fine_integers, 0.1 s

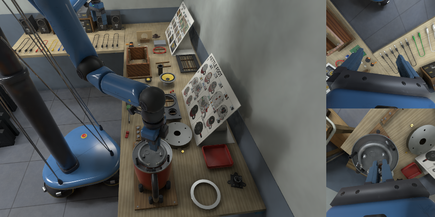R 121 -705 225, 0 0 -100, 92 38 0, 13. L 520 309 271, 0 0 -100, -16 99 0, 94. Base. Camera -156 -1038 841, 49 51 -70, 72 -69 0
12062,-70473,22489,17453,26089,-4,1324,52013,30926,27053,2509,-31308,10,9400,0,0,0

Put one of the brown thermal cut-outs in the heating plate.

12078,-70481,21960,17451,26087,-6,1,52010,30901,27061,2508,-31307,8,9400,0,-18,-2
